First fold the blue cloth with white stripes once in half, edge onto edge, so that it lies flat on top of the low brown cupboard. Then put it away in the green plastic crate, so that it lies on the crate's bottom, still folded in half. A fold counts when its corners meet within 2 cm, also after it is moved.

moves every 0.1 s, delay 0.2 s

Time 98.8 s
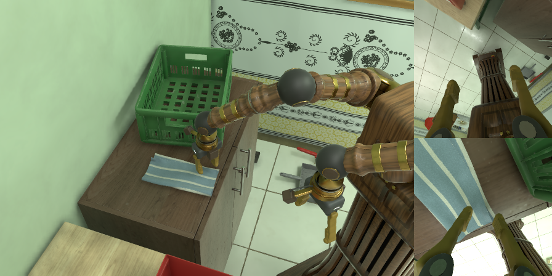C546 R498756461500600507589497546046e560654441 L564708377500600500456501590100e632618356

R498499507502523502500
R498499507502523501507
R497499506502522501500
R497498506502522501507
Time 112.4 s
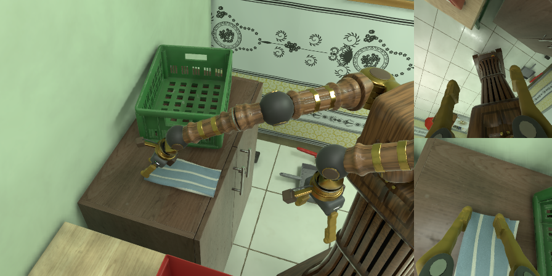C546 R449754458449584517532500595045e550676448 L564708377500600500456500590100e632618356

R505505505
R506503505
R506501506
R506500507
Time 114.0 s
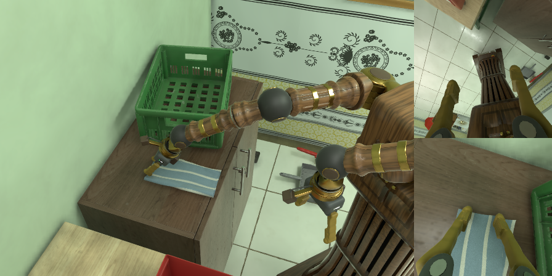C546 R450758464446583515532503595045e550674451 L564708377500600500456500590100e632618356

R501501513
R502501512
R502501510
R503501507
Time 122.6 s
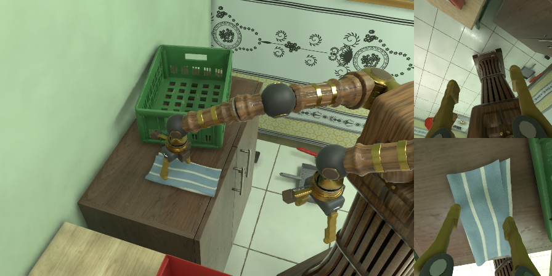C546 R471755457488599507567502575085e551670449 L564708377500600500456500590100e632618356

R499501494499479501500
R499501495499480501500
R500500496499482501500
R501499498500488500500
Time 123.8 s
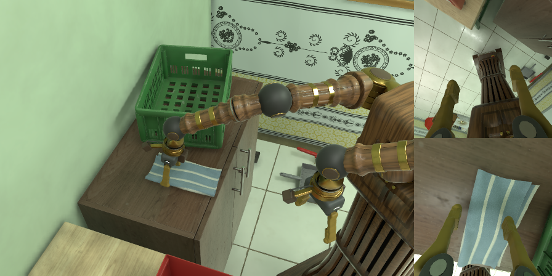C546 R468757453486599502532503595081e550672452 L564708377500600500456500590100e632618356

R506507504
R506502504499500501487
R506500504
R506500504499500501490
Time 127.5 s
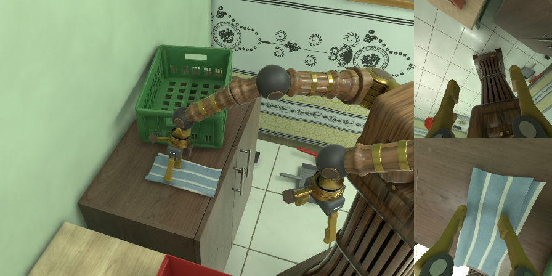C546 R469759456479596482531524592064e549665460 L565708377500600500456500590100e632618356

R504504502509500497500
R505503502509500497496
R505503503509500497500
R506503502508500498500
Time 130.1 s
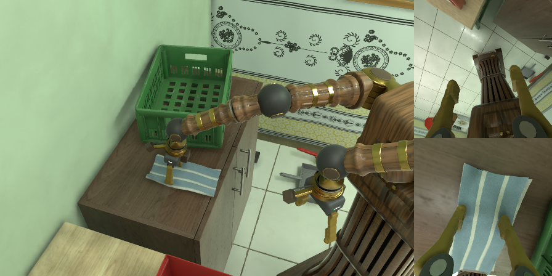C546 R470761458486599505532500595066e549673453 L565708377500600500456500590100e632618356

hold
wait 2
R505503503500500500504
R505503504
hold
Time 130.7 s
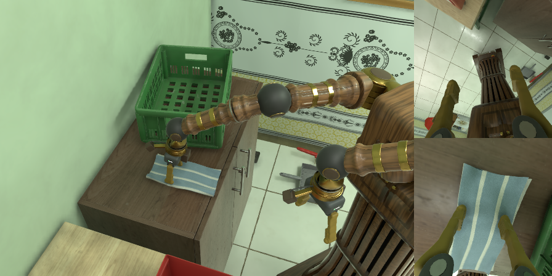C546 R470761458487599505532500595066e549673453 L565708377500600500456500590100e632618356

R505502503
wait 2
R503502503500500501500
R501502504501500502500
R499502504501500503500
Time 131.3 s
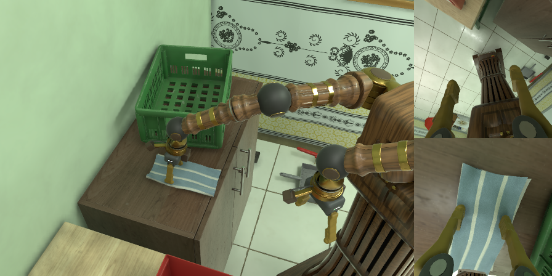C546 R470761459487599505532500595070e549672453 L565708377500600500456500590100e632618356

R498502504501500503500
R498502504501500503500
R499502504501500503500
hold
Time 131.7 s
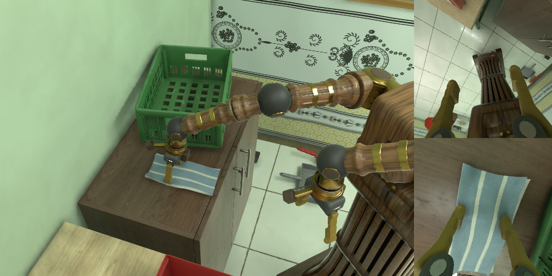C546 R468761460484598505532500595070e549673453 L565708377500600500456500590100e632618356

hold
R503502502
hold
hold
R504493502
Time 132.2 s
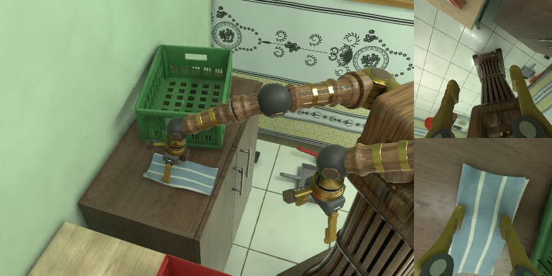C546 R467761460482598506532500595070e549673453 L565708377500600500456500590100e632618356

R504484502
R506477501500502500500
R510475499499505500495
R513482498498511500500
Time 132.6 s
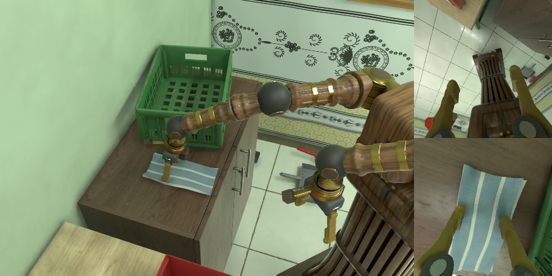C546 R467758460482598506532500595070e549671453 L564708377501600500456501590100e632618356

R514490498498517499493
R516496497497521499500e499517491
R518497497497522499496
R518498496497522499500
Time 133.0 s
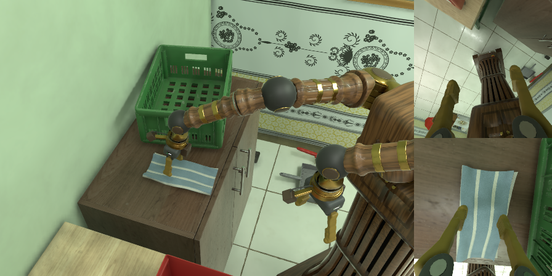C546 R470753459483598507545501589061e551665450 L564708377500600500456501590100e632618356

R518498497497523499496
R518498497497523498500
R519498497497523498496
R519497496497522499500
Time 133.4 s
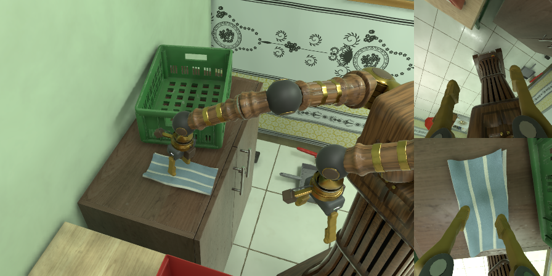C546 R476753458487599508568503573053e554664445 L564708377500600500456501590100e632618356

R518498496497522499497
R518498496497522499500
R518499496496522498496
R518498496496522499500
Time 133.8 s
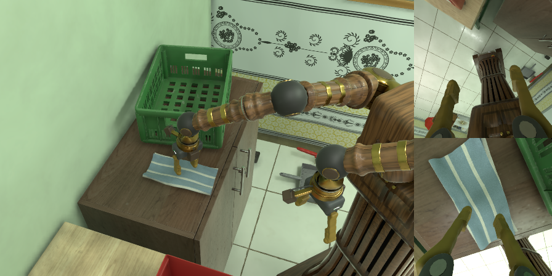C546 R482752456491599508587504548046e557661441 L564708377500600500456501590100e632618356

R517498496497522499496
R518498496497523499500
R518498496497523498496
R518498496496523498500e499514494
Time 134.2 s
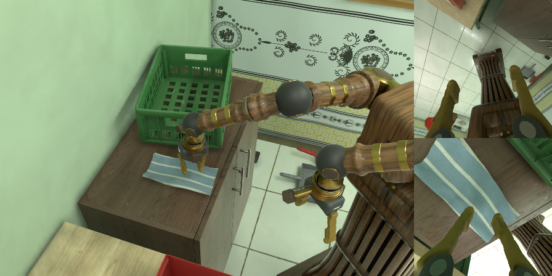C546 R488752454494600506597504522038e559659438 L564708377500600500456501590100e632618356

R517498496497522498496
R517498496497522499500
R517498496497522499496
R517498496497522499500
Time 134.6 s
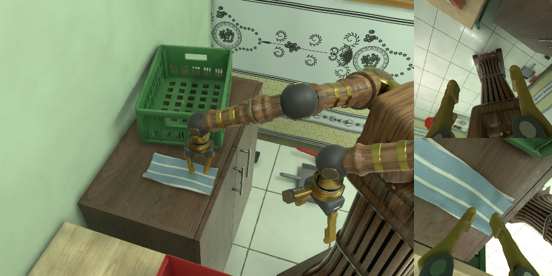C546 R493752453498600503600503494030e562658434 L564708377500600500456501590100e632618356

R516498497497520498500
R512499498498514499500
R507499499
R503499500499502500500
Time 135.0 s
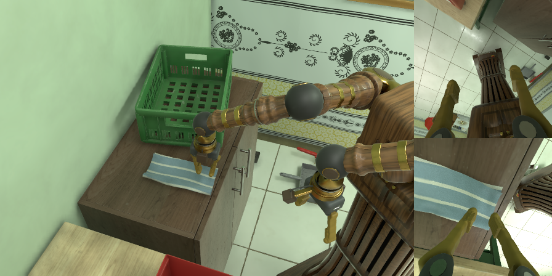C546 R498751451499600500596501470026e564656432 L564708377500600500456501590100e632618356

hold
hold
R503506500
R504514500
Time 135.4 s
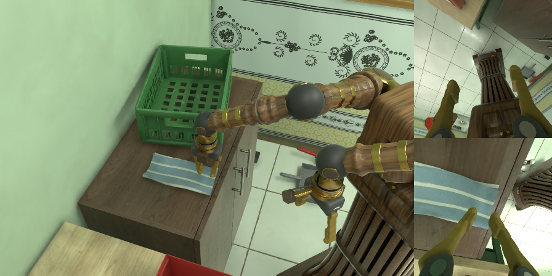C546 R498751451500600500595500469026e564656432 L564708377500600500456501590100e632618356

R504520500500499499500
R503521500
R503519500
R503516500
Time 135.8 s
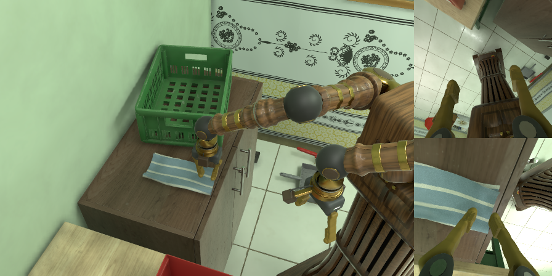C546 R499757451500600500595500469026e563659433 L564708377500600500456500590100e632618356

R503510500
hold
R502502501
hold
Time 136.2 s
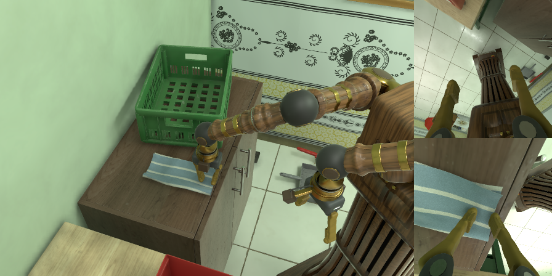C546 R499761450500600500595500470026e562662433 L565708377500600500456500590100e632618356

R502502501500500500490
R502503501500500500490
R502503501500500501490
R502502501500500501505
hold
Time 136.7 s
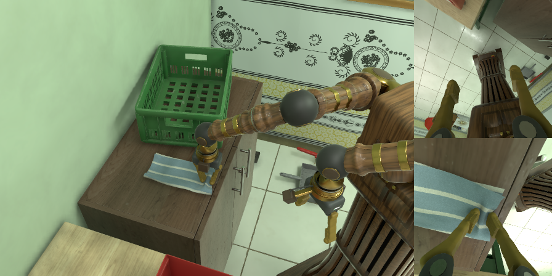C546 R499761450500600500595500470016e562662433 L565708377500600500456500590100e632618356

R502502501500500500505
R503503501500500499496
hold
R502502501
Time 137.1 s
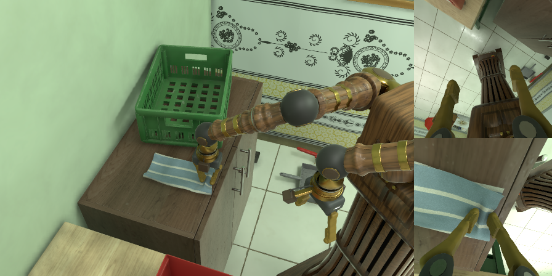C546 R499761450500600500595500470016e562662433 L565708377500600500456500590100e632618356

hold
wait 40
R502502501500500501492
R502503501
R502503501500500500493
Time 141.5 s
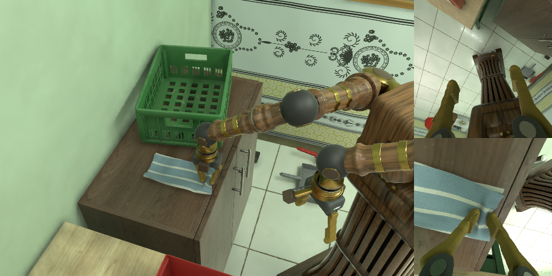C546 R499761450501600500595499470016e562662433 L565708377500600500456500590100e632618356

R502503501
hold
hold
hold
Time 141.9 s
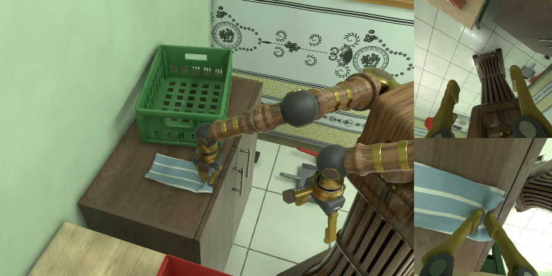C546 R499762450500600500595500470006e561662433 L565708377500600500456500590100e632618356

hold
R501494501
R499485502
R496474503500502501495e498506500
R494466503500503502500e498503501
R489458504502507502500
